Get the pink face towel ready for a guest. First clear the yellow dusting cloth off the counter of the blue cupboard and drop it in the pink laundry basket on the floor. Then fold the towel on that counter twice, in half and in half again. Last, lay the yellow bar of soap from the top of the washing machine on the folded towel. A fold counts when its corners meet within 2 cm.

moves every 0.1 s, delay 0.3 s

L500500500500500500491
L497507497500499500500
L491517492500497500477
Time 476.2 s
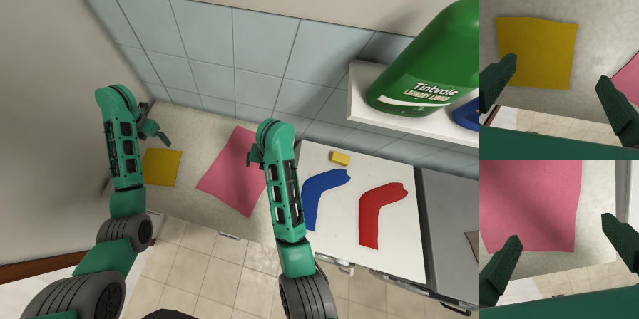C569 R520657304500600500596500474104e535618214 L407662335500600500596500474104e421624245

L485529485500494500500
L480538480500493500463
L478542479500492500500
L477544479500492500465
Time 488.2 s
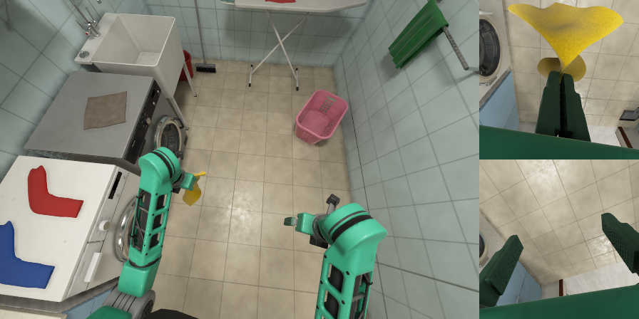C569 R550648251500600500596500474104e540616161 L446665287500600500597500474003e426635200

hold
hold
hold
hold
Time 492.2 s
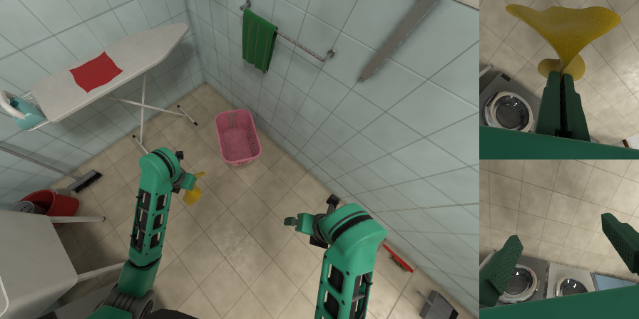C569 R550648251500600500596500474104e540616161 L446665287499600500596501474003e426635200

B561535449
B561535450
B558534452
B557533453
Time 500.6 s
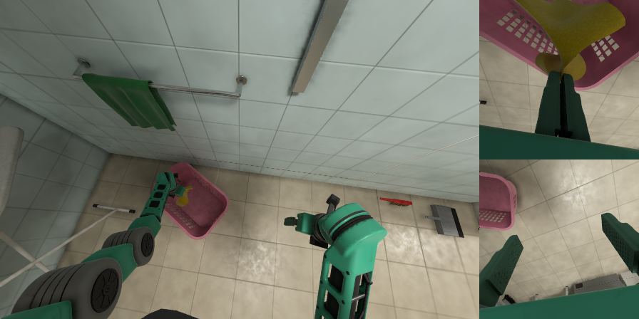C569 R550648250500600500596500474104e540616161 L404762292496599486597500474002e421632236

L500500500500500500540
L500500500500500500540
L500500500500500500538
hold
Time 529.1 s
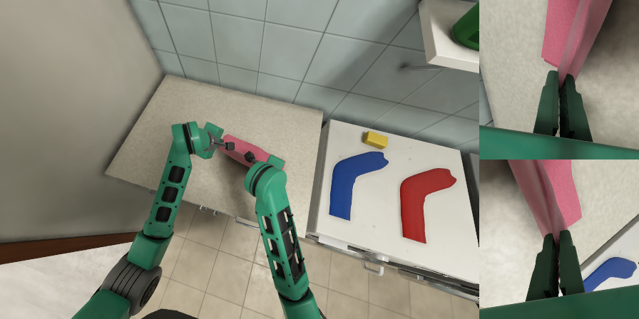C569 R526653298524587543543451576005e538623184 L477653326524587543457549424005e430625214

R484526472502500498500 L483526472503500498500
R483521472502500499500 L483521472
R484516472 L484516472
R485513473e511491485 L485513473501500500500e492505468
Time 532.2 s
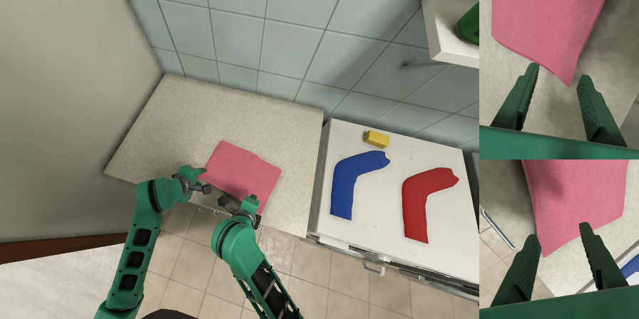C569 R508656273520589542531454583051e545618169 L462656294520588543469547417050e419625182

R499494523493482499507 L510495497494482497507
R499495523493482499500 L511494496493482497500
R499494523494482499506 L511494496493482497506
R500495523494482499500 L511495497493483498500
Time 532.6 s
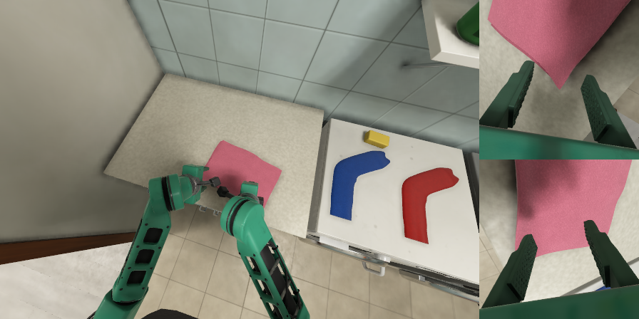C569 R507654282511592537507462592062e540617177 L466654293513591539493540409062e419626189

R500494522494482499507 L510495496494483498506
R500494523493482499500 L510494496494482498500
R499494522493482499507 L511494496493482497507
R500494522494482499500 L511495496493483497500
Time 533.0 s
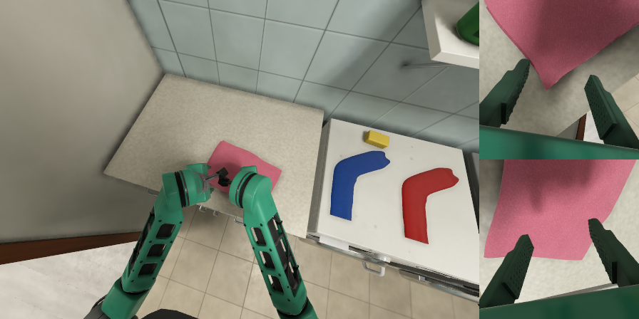C569 R507652292504595530482471594073e536614189 L471651292507594533519531407072e422627196

R500494522494482499506 L511495496493483498507
R500494522493482499500 L511495495493482498500
R500494522494482499506 L512494496494482497506
R501493522494482499500 L512494496494483497500
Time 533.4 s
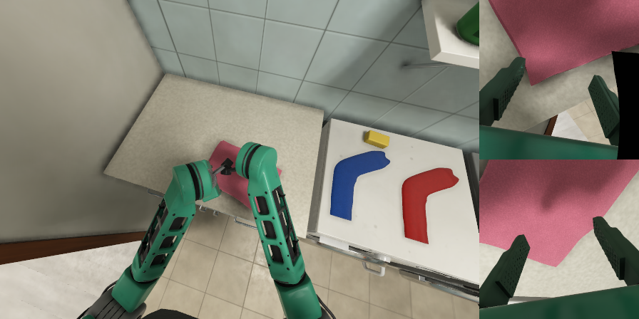C569 R507649301499598520457481588084e534609202 L475649290503597525544521413084e426626203

R501494521493481499507 L511494495493483497507
R501493523493482499500 L511494496493482498500
R501494523494482499505 L512494496493482498505
R501494520495483499500 L512495496494484498500
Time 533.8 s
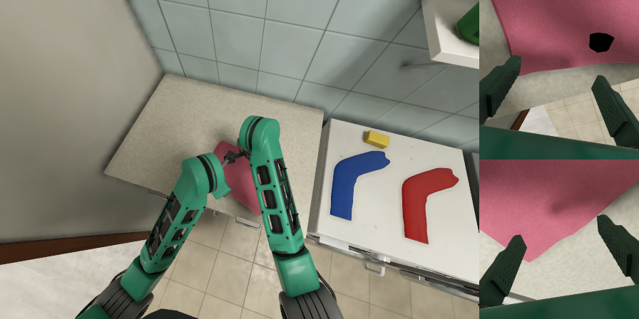C569 R507647310496599510435490576094e531601216 L480647288501599517565512425094e430625209

R501496517495486499500 L510496496495486498500e505490507
R500496513496489499500e498485514 L507497497496489498500e503489503
R500497509497492500500e498496509 L505497498497493498500e501491502
R501500504 L502500498498496499500
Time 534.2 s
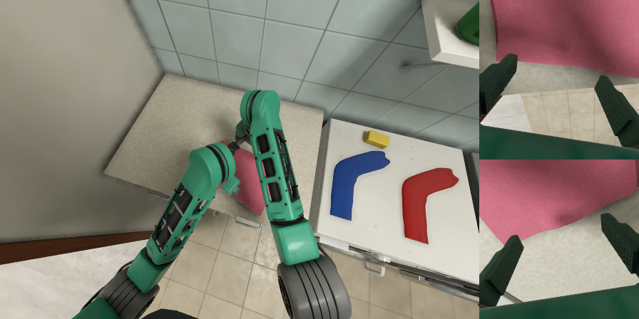C569 R507644319497600500418497557103e529591229 L485645286501600508582504443102e433621213

R501499502
R500499501
hold
hold
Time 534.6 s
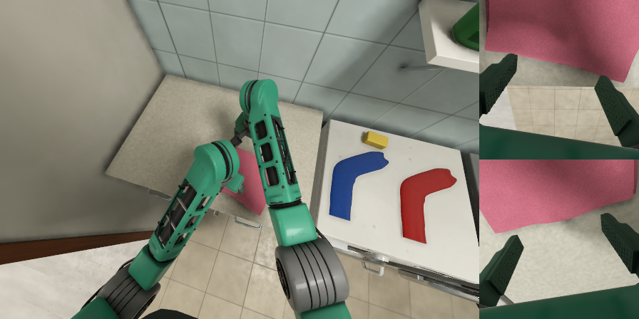C569 R508645322497600495413500550103e529591233 L487645286502600505587500451102e433621214

R498513497500499500500e500498496 L501512500e498504497
R497527494 L501526499500500500495e496509495
R496541490e500509495 L501540498500499500500e494515492
R495545489500499500500e499521490 L501545497500499500493e496509495
R496542491 L502542499
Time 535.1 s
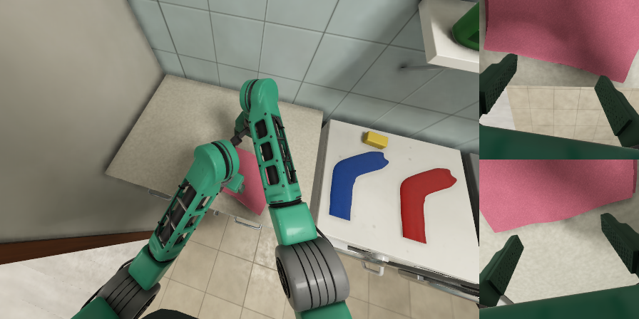C569 R507648322497600496413500549103e529592232 L487649286502600505587500451102e433623213

R497538494 L501537499
R498529497 L500528500
R499522499 L500522501
R500512500 L500513500
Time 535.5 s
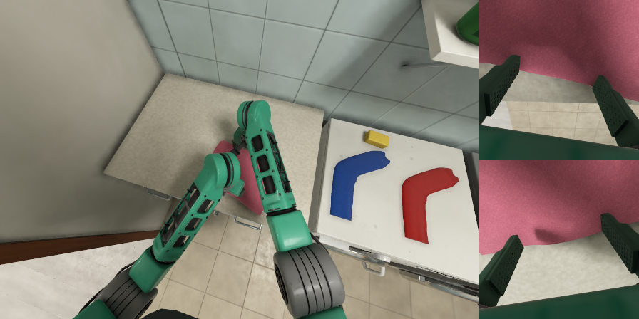C569 R505664318497600495412500548103e529597229 L487664285502600504587500452095e430625210

L498509499
hold
L498504499500499500490
hold
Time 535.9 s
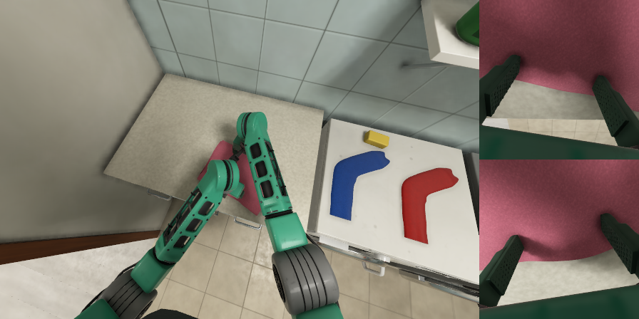C569 R505670318497600496412500548102e528599229 L488671285503600505587500451094e429627209

hold
L498504499499500501500
hold
hold
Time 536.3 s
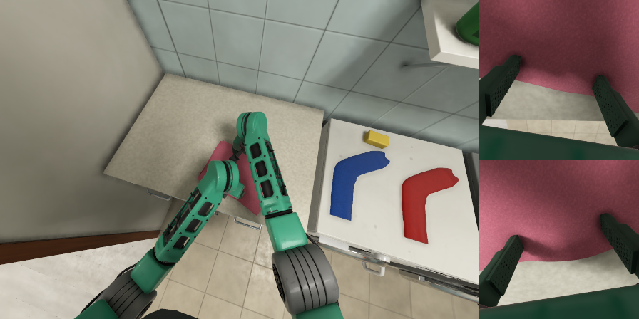C569 R505670318497600495412500548102e528599229 L488671285503600505588500452094e429627208

L499502498500500500497
hold
hold
hold
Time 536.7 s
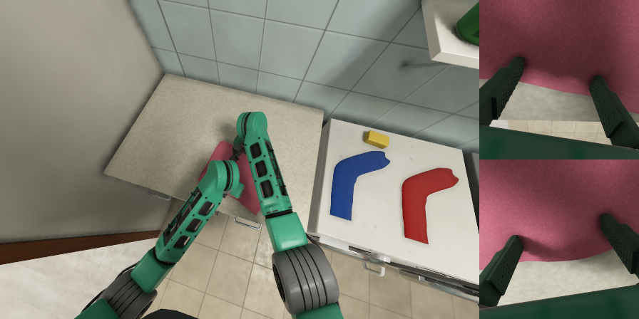C569 R505670318497600495412500548102e528599229 L487671285503600505588500452083e429627208

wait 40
L500503498499500501490
L503504496
R500506498500500500490 L505504495499500500490
L506505494
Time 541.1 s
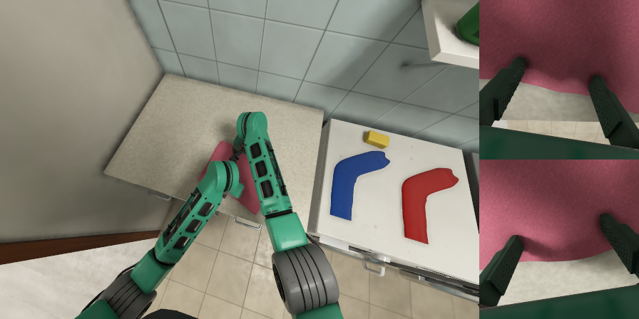C569 R505670318497600495412500548102e528599229 L488671285502600505588500452082e429627208

R502507497500500500490 L506506494499500500490
R504508496 L506505494499500500490
R506509495 L506506494499500500490
R508509494500500500490 L507506493499500500490
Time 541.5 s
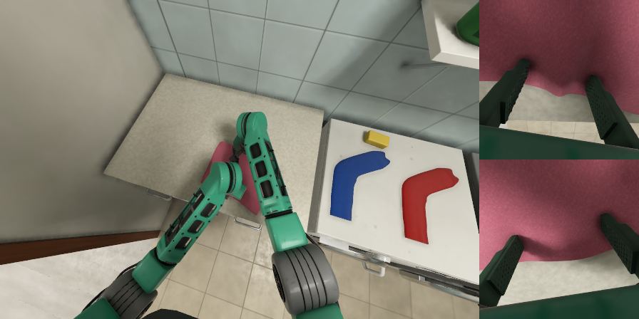C569 R505670318497600496412500548102e529599228 L490672284502600505588500452068e430627209

R508509494500500500490 L506505493499500500490
R509510493500500499490 L507506493499500500490
R510511492499500499490 L507506493499500500490
R510511491499501500490 L507506493499500500490
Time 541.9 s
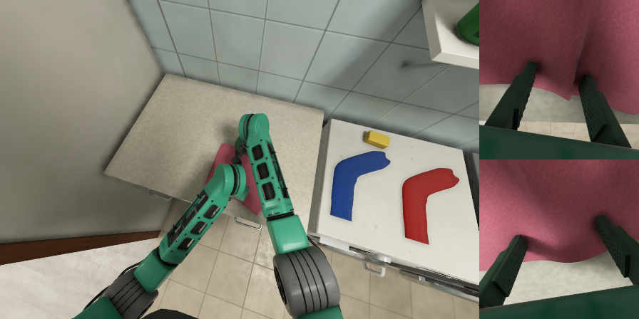C568 R507671317497600496412499548090e530600227 L492673283502600505588500452049e430627209

R511512491499501500490 L507506493499500500490
R510512492499500500490 L507506492499500500490
R510512491499500499490 L506506493499500500490
R510512491499500499490 L504507494499500500490
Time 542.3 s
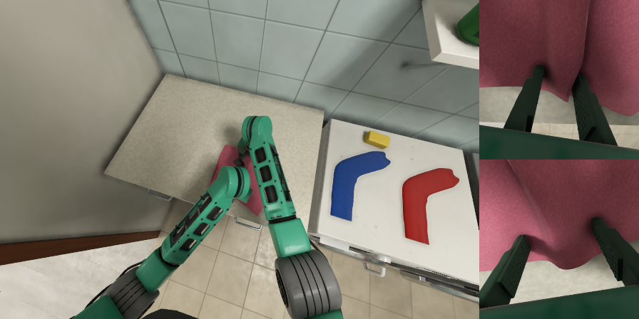C568 R509672316497600497412499548075e531602225 L495674282502600505588500452031e431627209

R510512492499500500490 L502507495499500500490
R510512491499500500490 L501506495499500500490
R509512492499500499490 L501506496499500500490
R507512493499500499490 L500506496499500500490
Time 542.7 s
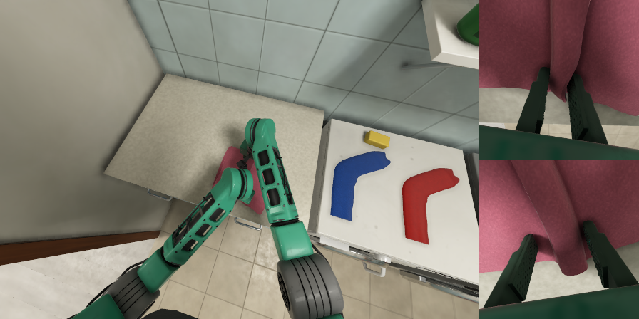C568 R512673314497600497412499548053e532603223 L496674281502600505588500452022e431628210

R505511494499500500490 L500506496499500500490
R504511494499500500490 L500506496499500500490
R503510495499500500490
R502509495499500499490
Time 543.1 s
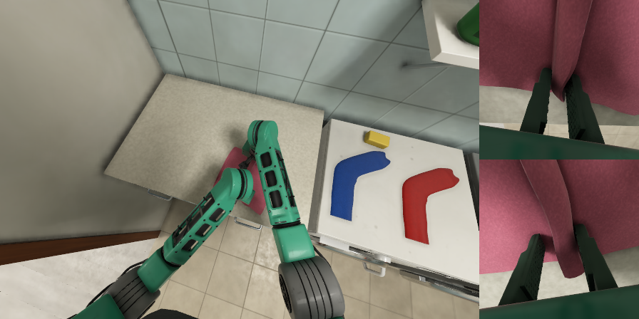C568 R513674313497600497412499548034e533604222 L496674281503600505588500452019e431628210

R502509495499500499490
R502508495499500500490
R502508495499500500490
R502508495498500500490
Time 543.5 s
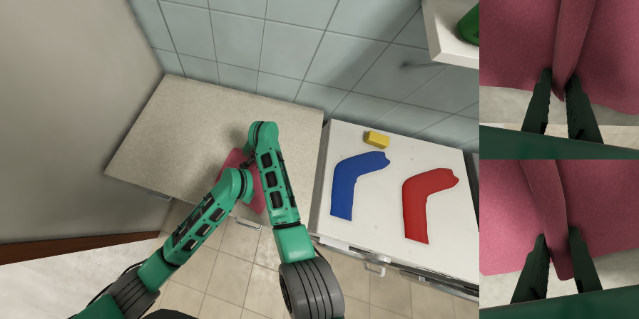C568 R514674313498600497412499548022e533604222 L497674281503600505588500452018e431628209

R503500496499501500490 L500498497500501501500
R505487498500502501500 L500485500500503502500
R506470502501504502500 L500470505500504502500
R505454508501505503500e504482503 L499456511501504503496e512491513
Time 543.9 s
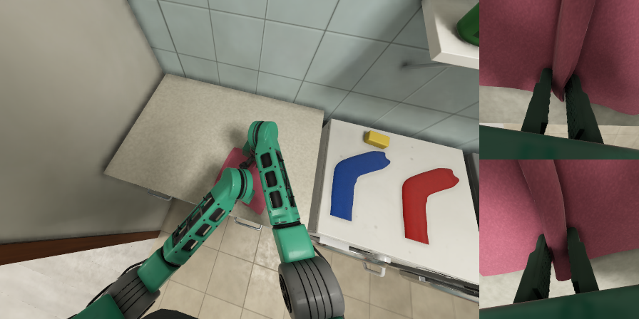C568 R514674313497600496412499548019e533604222 L496674281502600505588500452016e431628210

R505446511502506503500 L499448515502506503500
R506447511502507503500 L500447516503507503500
R507454510503510503500 L499455519503510504500
R508464513504514503500 L499465526504513504500
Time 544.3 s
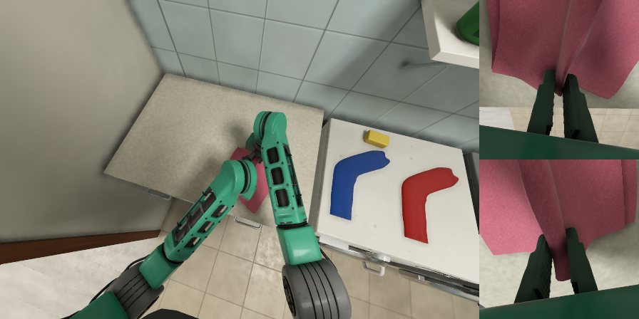C569 R516658315493600499416495554019e534599222 L496658285499600507584504446012e435625214

R509477514505516503500 L500478532505516503500
R510488513505517503500 L501488533506518503500
R510495512505518503500 L501495532506518503500
R509498512506518502500 L501497532506518502500
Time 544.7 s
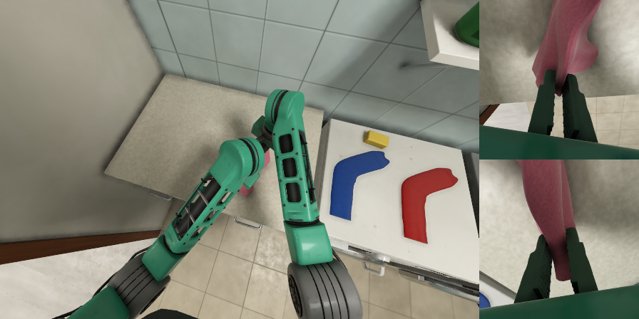C569 R519643320489599506427488568019e536596224 L496643295496599513573511433011e441617221

R509498513506517502500 L500497533506518502500
R509497513506517502500 L500496532506518502500
R510497512506518503500 L501497532506518502500
R510497512506518502500 L502497532506517502500
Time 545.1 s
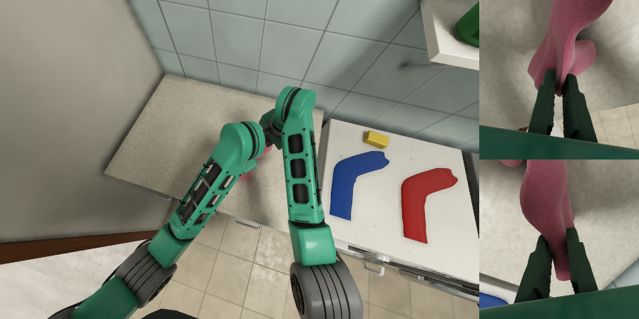C569 R523641325489598517447480583019e537599223 L496641308497598521553519417011e444617227

R510497512505517502500 L502496532507518502500
R510496513506517502500 L502496532507518502500
R510496512506518503500 L501496533506518502500
R510497512506518503500 L501497532506518503500
